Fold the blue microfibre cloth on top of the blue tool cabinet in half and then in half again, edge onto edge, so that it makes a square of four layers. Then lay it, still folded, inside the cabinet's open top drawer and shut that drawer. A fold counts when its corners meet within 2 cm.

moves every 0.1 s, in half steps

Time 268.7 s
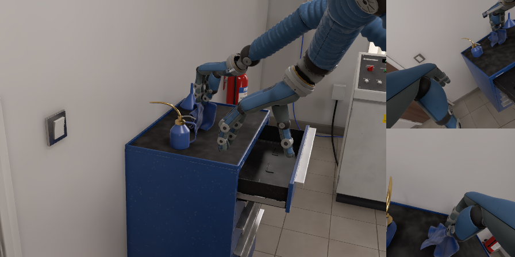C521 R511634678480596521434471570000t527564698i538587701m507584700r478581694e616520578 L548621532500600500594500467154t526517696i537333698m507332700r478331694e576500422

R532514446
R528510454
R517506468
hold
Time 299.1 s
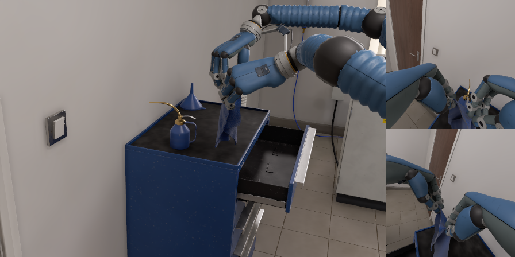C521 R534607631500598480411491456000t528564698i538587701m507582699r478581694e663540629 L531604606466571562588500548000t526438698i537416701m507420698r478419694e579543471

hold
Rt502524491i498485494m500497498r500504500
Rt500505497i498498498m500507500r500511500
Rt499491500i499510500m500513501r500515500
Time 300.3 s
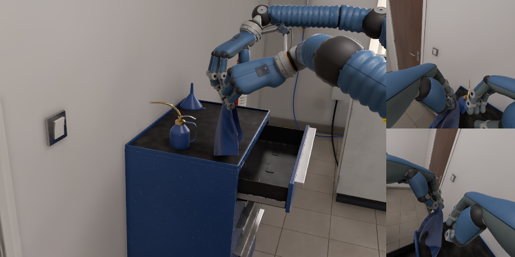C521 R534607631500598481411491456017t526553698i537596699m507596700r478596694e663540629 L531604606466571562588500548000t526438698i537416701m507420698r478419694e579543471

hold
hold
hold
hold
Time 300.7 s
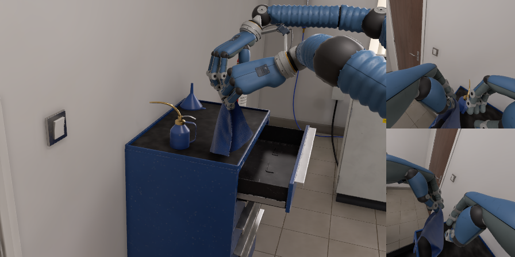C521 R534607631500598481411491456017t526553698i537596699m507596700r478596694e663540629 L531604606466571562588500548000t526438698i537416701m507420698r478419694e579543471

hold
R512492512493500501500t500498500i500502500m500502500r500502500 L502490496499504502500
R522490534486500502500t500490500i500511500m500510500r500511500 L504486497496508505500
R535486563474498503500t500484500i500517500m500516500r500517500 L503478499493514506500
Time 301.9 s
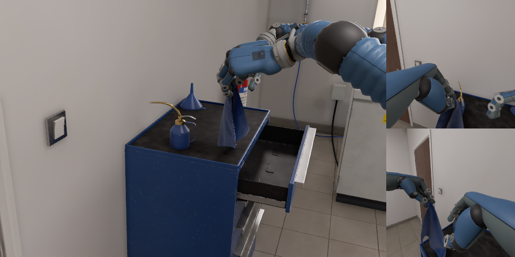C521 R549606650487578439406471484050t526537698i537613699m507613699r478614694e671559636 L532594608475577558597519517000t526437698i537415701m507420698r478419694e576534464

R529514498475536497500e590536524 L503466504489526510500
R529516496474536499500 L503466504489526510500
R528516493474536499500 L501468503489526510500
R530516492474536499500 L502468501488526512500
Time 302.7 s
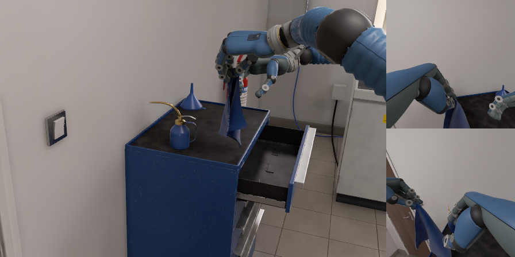C521 R556612648459557429409477533050t526537698i537613699m507613699r478614694e708570641 L533584610481584551593531482000t526437698i537415701m507420698r478419694e574528457

R528516491475534497500 L503468504489526510500e495512502
R529516489474534499500 L504466502488526512500e496510503
R532514488474534499500 L504464502488526512500
R533516487472534498500 L505464503489524510500
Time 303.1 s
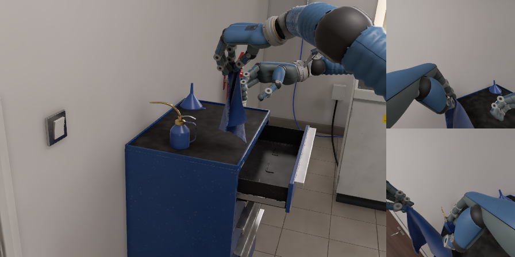C521 R560615648444546431418485556050t526537698i537613699m507613699r478614694e723578639 L533579611483587546587535465000t526437698i537415701m507420698r478419694e573527454

R533516487473534496500 L505468503489522510500
R529514485475530497500 L504472502491520509500
R526512486477528498500 L502474501493518510500
R522510486481522498500 L503478499495516506500
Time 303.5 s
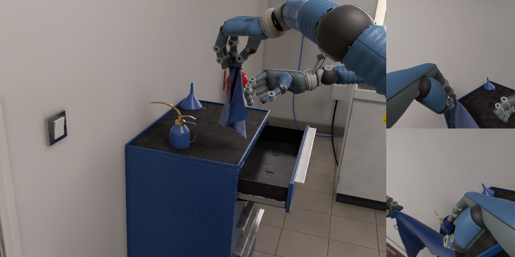C521 R563618647431537437431496572050t526537698i537613699m507613699r478614694e736585635 L534575612484589542579537452000t526437698i537415701m507420698r478419694e572526454

R517504488486516498500 L503482499496512505500
R511498490 L503486499
hold
R503492493 L502496496
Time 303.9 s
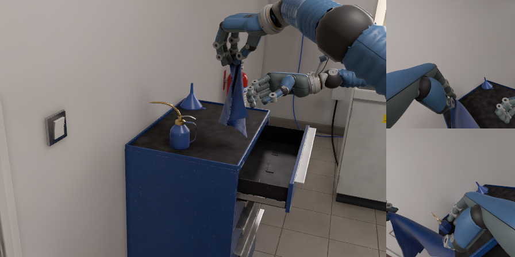C521 R565619646428534439435500576050t526537698i537613699m507613699r478614694e740586634 L534573612485590541577537448000t526437698i537415701m507420698r478419694e572526454

L501498494502500501500
R503492493500500500500 L501496494
hold
hold
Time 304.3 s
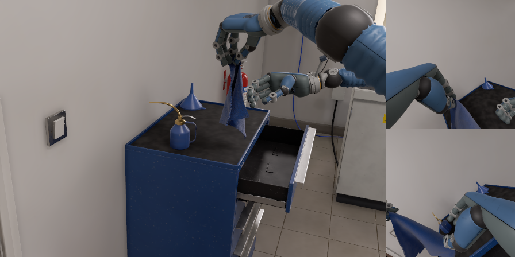C521 R565619646428534439435500576050t526537698i537613699m507613699r478614694e740586634 L534573612484590542577538448000t526437698i537415701m507420698r478419694e572526453

hold
hold
L503498495
hold
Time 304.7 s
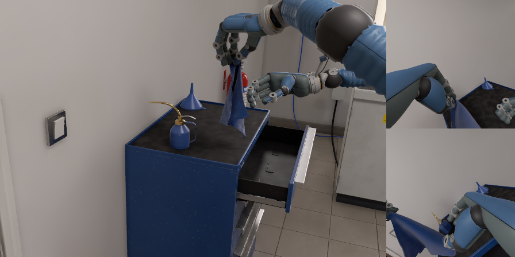C521 R565619646429534439435500576050t526537698i537613699m507613699r478614694e740586634 L534573612485590542577538448000t526437698i537415701m507420698r478419694e572526453

hold
hold
L504496495
hold
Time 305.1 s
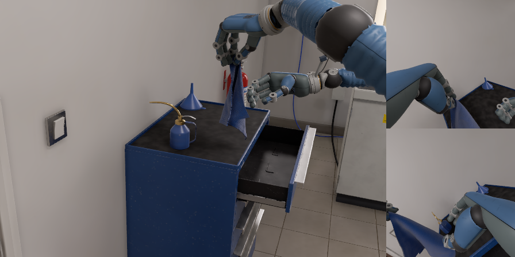C521 R565619646429534439435500576050t526537698i537613699m507613699r478614694e740586634 L534573612484590542577538448000t526437698i537415701m507420698r478419694e572526453

hold
hold
hold
hold
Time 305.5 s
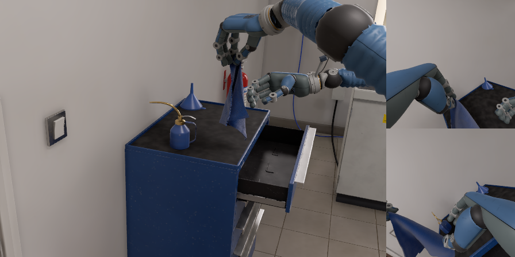C521 R565619646429534439435500576050t526537698i537613699m507613699r478614694e740586634 L534573612484590542577538448000t526437698i537415701m507420698r478419694e572526453

hold
hold
hold
hold
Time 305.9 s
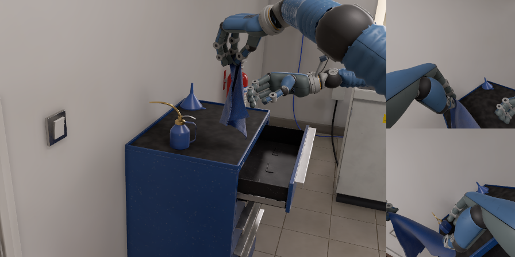C521 R565619646429534439435500576050t526537698i537613699m507613699r478614694e740586634 L534573612485590542577538448000t526437698i537415701m507420698r478419694e572526453

hold
hold
hold
hold
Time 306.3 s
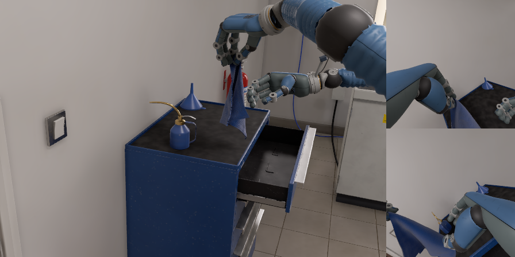C521 R565619646429534439435500576050t526537698i537613699m507613699r478614694e740586634 L534573612485590542577538448000t526437698i537415701m507420698r478419694e572526453

hold
hold
hold
hold
hold
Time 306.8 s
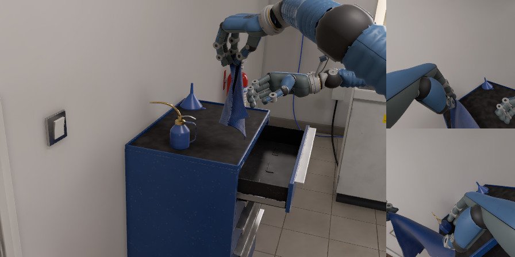C521 R565619646429534439435500576050t526537698i537613699m507613699r478614694e740586634 L534573612485590542577538448000t526437698i537415701m507420698r478419694e572526453

hold
hold
hold
hold
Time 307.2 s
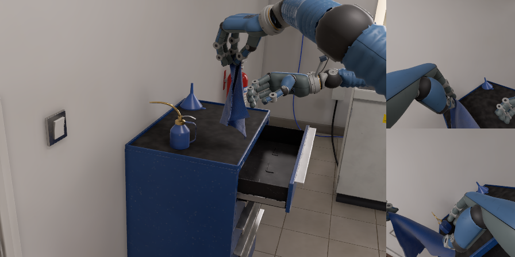C521 R565619646429534439435500576050t526537698i537613699m507613699r478614694e740586634 L534573612485590542577538448000t526437698i537415701m507420698r478419694e572526453

hold
hold
hold
hold
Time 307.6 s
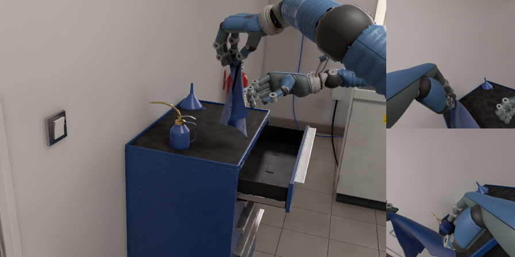C521 R565619646429534439435500576050t526537698i537613699m507613699r478614694e740586634 L534573612485590542577538448000t526437698i537415701m507420698r478419694e572526453

Re486490507
hold
R503494495
Re485488508
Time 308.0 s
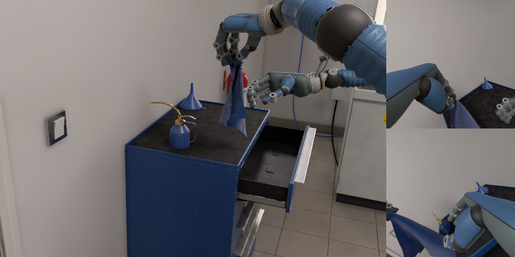C521 R565619646429534439435500576050t526537698i537613699m507613699r478614694e739585634 L534573612484590542577538448000t526437698i537415701m507420698r478419694e572526453

hold
R501494494
Re485488508
hold
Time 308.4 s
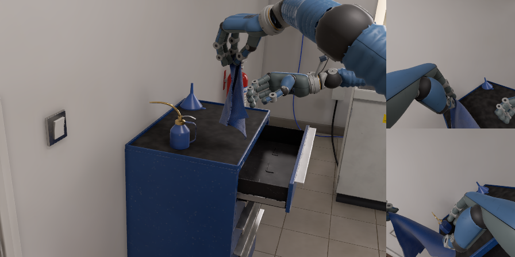C521 R565619646429534439435500576050t526537698i537613699m507613699r478614694e739583634 L534573612485590542577538448000t526437698i537415701m507420698r478419694e572526453

hold
Re486488507 Le506516520
R502492496
hold
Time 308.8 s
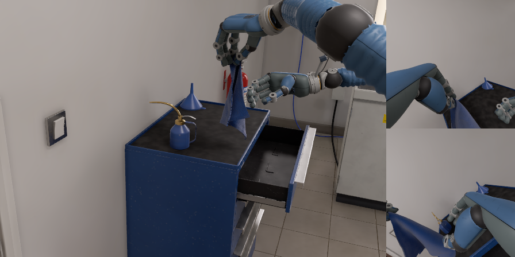C521 R565619646429534439435500576050t526537698i537613699m507613699r478614694e739581634 L534573612485590542577537448000t526437698i537415701m507420698r478419694e572525453

Re484488506 Le506514520
R502492496
hold
hold
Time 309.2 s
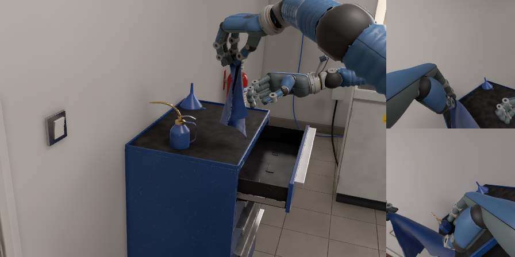C521 R565619646429534439435500576050t526537698i537613699m507613699r478614694e739579634 L534573612485590542577538448000t526437698i537415701m507420698r478419694e572525453

Re484492506 Le505516518
hold
hold
hold
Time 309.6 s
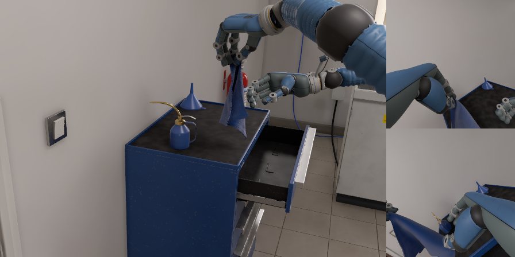C521 R565619646429534439435500576050t526537698i537613699m507613699r478614694e738578634 L534573612485590542577538448000t526437698i537415701m507420698r478419694e572525453

Re484494506 Le504516520
hold
R502496496
Re484494506 Le505516518
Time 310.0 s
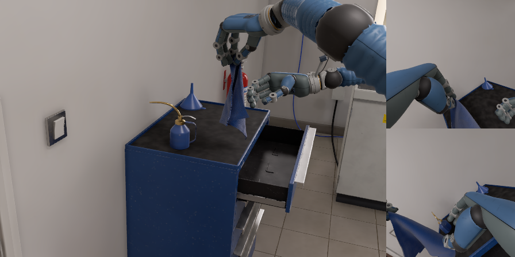C521 R565619646429534439435500576050t526537698i537613699m507613699r478614694e738576635 L534573612484590542577538448000t526437698i537415701m507420698r478419694e572525453

hold
hold
hold
Re484496506 Le504516520
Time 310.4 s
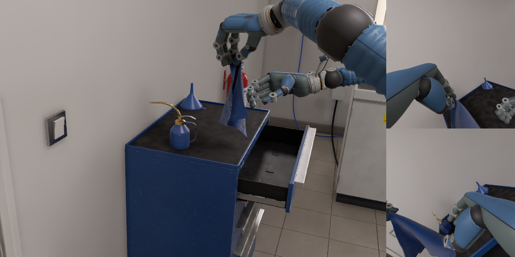C521 R565619646429534439435500576050t526537698i537613699m507613699r478614694e738575635 L534573612485590542577538448000t526437698i537415701m507420698r478419694e572526453

hold
hold
R501492474500508500500t500502500i500499500m500498500r500498500e496490500
R499488449500516500500t500506500i500491500m500495500r500495500
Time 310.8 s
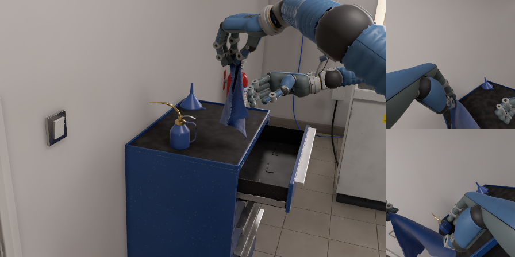C521 R565618645427534441437500577048t526538698i537612699m507612699r478613694e737573635 L534573612485590542577537448000t526437698i537415701m507420698r478419694e572526453

R500484414500528500500r500495500
R500482392500534500500t500505500i500496500m500495500r500495500
R500478381500538500500t500504500i500498500m500495500r500495500
R498482380500536500500t501507498i500496499m500498499
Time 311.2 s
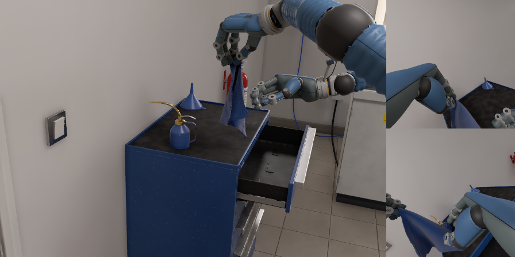C521 R564616628416535459456500590034t526545698i537605699m507605699r478606694e741569633 L534573612485590542577537448000t526437698i537415701m507420698r478419694e572525453

R495484387498534499500t500501500i500499500m500499500
R492486390497530501500t501511498i500494499m500497499 L501498498
R488484397497526501500t500499500i500501500m500500501
R482486401499524502500t500509498i500495499m500497499
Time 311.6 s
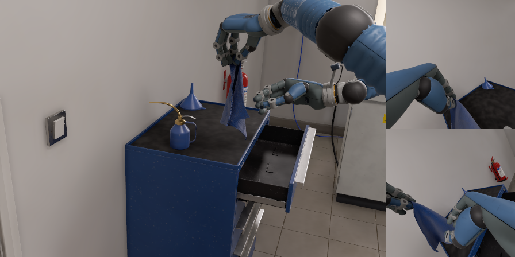C521 R563614612409535479477500597026t527551697i537601699m507604699r478605694e731577637 L534573612485590542577537448000t526437698i537415701m507420698r478419694e572526453

R475490416499520502500t499494502i500503501m500501501
R469498435499514502500
R465502457499506502500
R464506472499502502500
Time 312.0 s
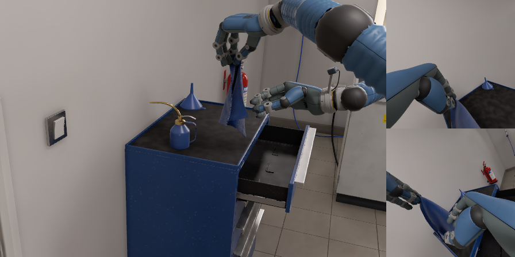C521 R558614603407535488487500599031t526547698i537603700m507604700r478605694e711590640 L534573612484590542577538448000t526437698i537415701m507420698r478419694e572526453

R464506483t500499500 L505496498
R465508486
R465508490 L504496495
R467510491
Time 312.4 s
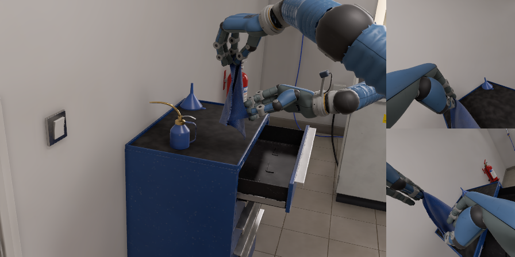C521 R551616601407534487487500599032t526546698i537603700m507604700r478605694e703595640 L534573612484590542577538448000t526437698i537415701m507420698r478419694e572526454

R467508491
R468508494
R473506492
hold
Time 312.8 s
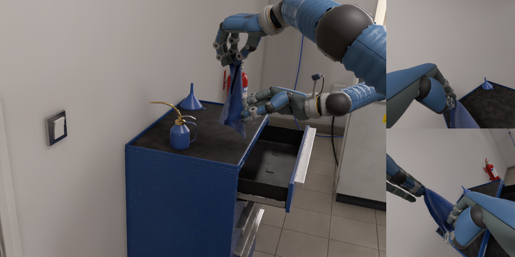C521 R545618600407534487486500599032t526546698i537603700m507604700r478605694e697598640 L534573612484590542577538448000t526437698i537415701m507420698r478419694e572526453

R495498496
hold
R502496496
hold
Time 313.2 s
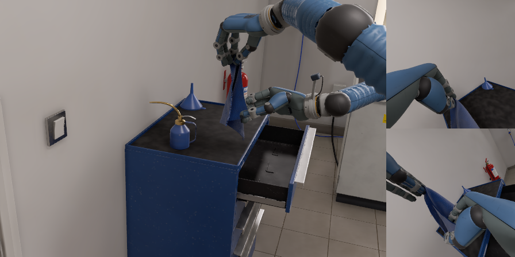C521 R545618600407534487486500599032t526546698i537603700m507604700r478605694e696599640 L534573612484590542577538448000t526437698i537415701m507420698r478419694e572525453

hold
hold
hold
R501498498
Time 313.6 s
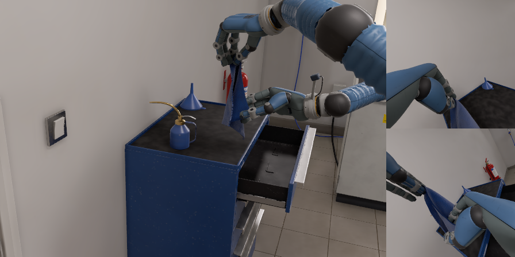C521 R545618600407534487486500599032t526546698i537603700m507604700r478605694e696599640 L534573612485590542577538448000t526437698i537415701m507420698r478419694e572526453

hold
hold
R502496496
hold
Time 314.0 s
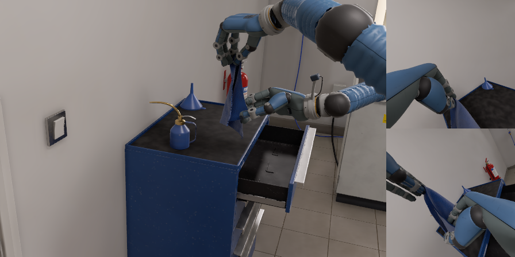C521 R545618600407534487486500599032t526546698i537603700m507604700r478605694e696599640 L534573612485590542577538448000t526437698i537415701m507420698r478419694e572526453

hold
hold
hold
hold
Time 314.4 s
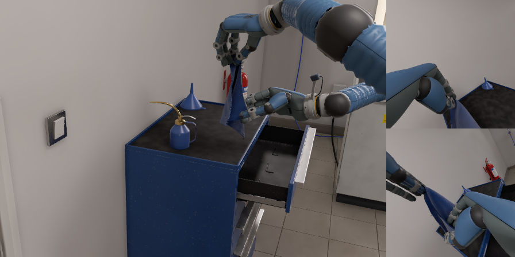C521 R545618600407534487486500599032t526546698i537603700m507604700r478605694e696599640 L534573612485590542577538448000t526437698i537415701m507420698r478419694e572526453

hold
hold
hold
hold
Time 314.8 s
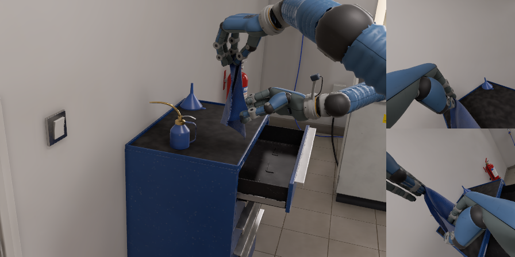C521 R545618600407534487486500599032t526546698i537603700m507604700r478605694e696599640 L534573612485590542577538448000t526437698i537415701m507420698r478419694e572526453

hold
hold
hold
hold
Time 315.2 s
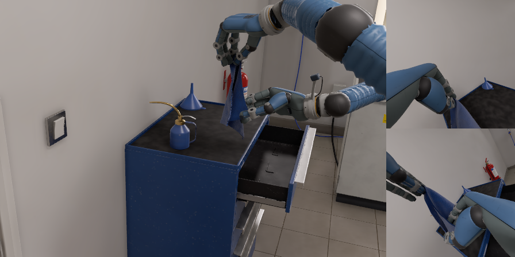C521 R545618600407534487486500599032t526546698i537603700m507604700r478605694e696599640 L534573612485590542577538448000t526437698i537415701m507420698r478419694e572526453

hold
hold
hold
hold
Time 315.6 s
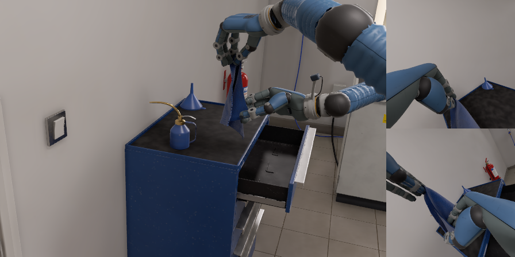C521 R545618600407534487486500599032t526546698i537603700m507604700r478605694e696599640 L534573612485590542577538448000t526437698i537415701m507420698r478419694e572526453

hold
hold
hold
hold
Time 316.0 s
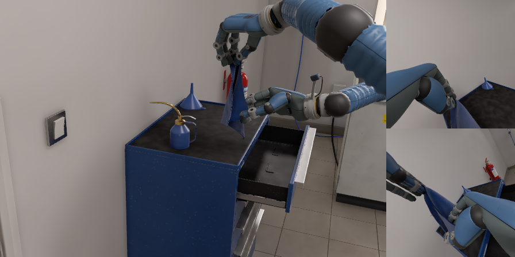C521 R545618600407534487486500599032t526546698i537603700m507604700r478605694e696599640 L534573612485590542577538448000t526437698i537415701m507420698r478419694e572526453

hold
hold
hold
hold
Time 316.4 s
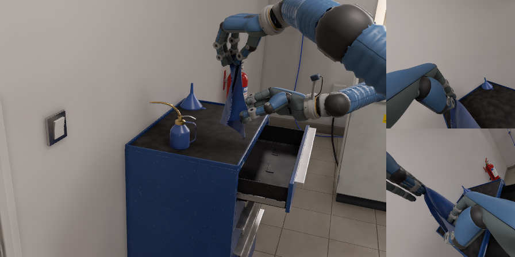C521 R545618600407534487486500599032t526546698i537603700m507604700r478605694e696599640 L534573612485590542577538448000t526437698i537415701m507420698r478419694e572526453

hold
hold
hold
hold
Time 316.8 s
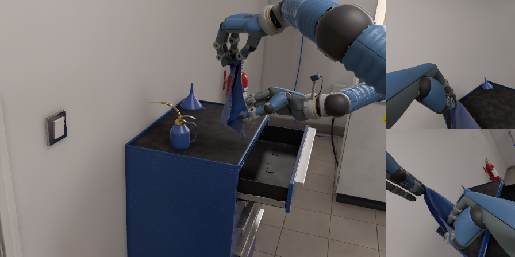C521 R545618600407534487486500599032t526546698i537603700m507604700r478605694e696599640 L534573612485590542577538448000t526437698i537415701m507420698r478419694e572526453

hold
hold
hold
hold
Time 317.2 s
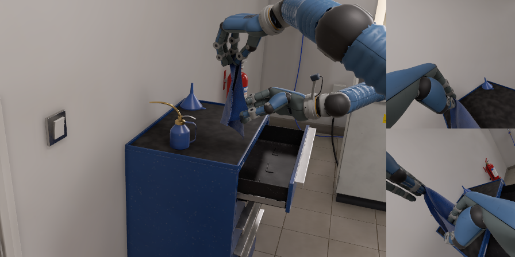C521 R545618600407534487486500599032t526546698i537603700m507604700r478605694e696599640 L534573612485590542577538448000t526437698i537415701m507420698r478419694e572526453

hold
hold
hold
Rt500506500i500495500m500494500r500495500
hold
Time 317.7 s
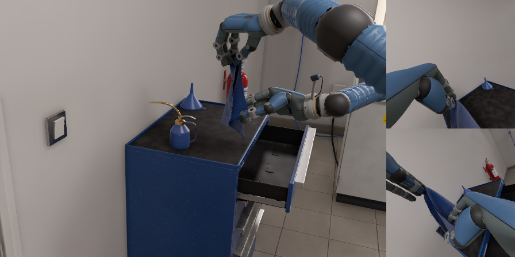C521 R545618600407534487486500599026t526549698i537601700m507601700r478602694e696599640 L534573612485590542577538448000t526437698i537415701m507420698r478419694e572526453

Rt500506500i500495500m500494500r500495500
Rt500505500i500495500m500494500r500495500
Rt500505500i500495500m500494500r500495500
Rt500505500i500495500m500494500r500495500
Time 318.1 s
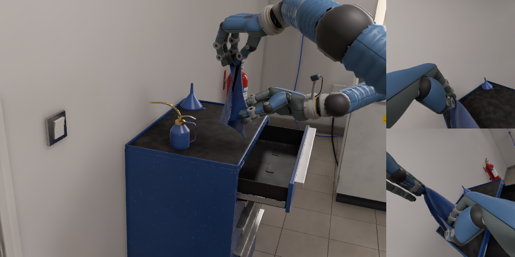C521 R545618600407534487486500599012t526556698i537595700m507593700r478595694e696599640 L534573612485590542577538448000t526437698i537415701m507420698r478419694e572526453

Rt500505500i500495500m500494500r500495500
Rt500505500i500495500m500494500r500495500
Rt500506500i500494500m500494500r500495500
Rt500506500i500494500m500494500r500495500
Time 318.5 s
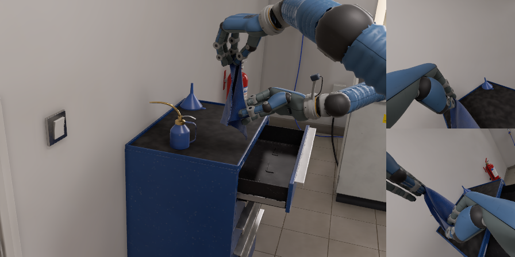C521 R545618600407534487486500599000t527562699i537588700m507586700r478589694e696599640 L534573612485590542577538448000t526437698i537415701m507420698r478419694e572526453

Rt500506500i500494500m500494500r500494500
Rt500507499i500493499m500495499r500494500
Ri500495498m500497499r500494500
Rt501520494i500487496m501494497
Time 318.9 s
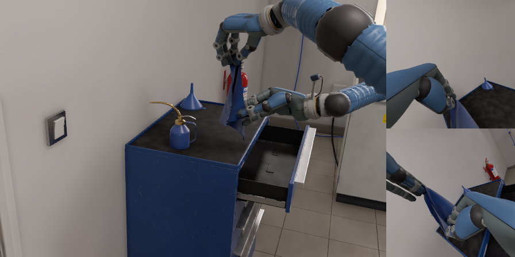C521 R545618600407534487486500599000t527562700i537587701m507582701r478582694e696599640 L534573612485590542577538448000t526437698i537415701m507420698r478419694e572526453

Rt503532488i499480493m501490495
Rt504538484i498476491m501488494
Rt504538484
hold
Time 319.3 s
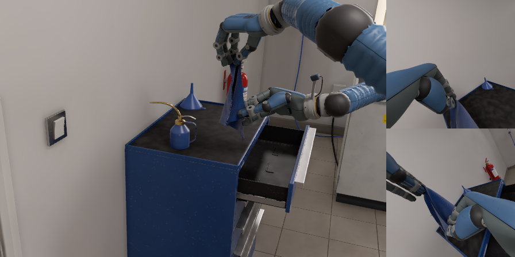C521 R545618600407534487486500599000t526563699i536586701m507581700r478581694e696599640 L534573612485590542577538448000t526437698i537415701m507420698r478419694e572526453

hold
hold
hold
hold
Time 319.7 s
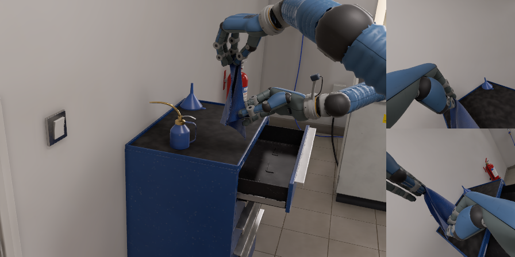C521 R545618600407534487486500599000t526564699i536586701m507581700r478581694e696599640 L534573612485590542577538448000t526437698i537415701m507420698r478419694e572526453

hold
hold
hold
hold
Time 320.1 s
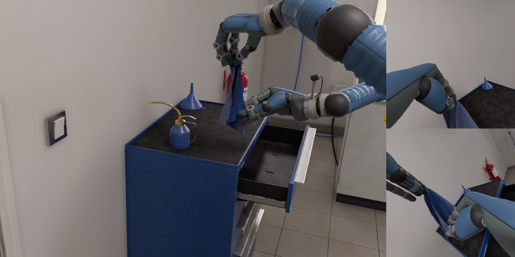C521 R545618600407534487486500599000t526564699i536586701m507581700r478581694e696599640 L534573612485590542577538448000t526437698i537415701m507420698r478419694e572526453

hold
hold
hold
hold
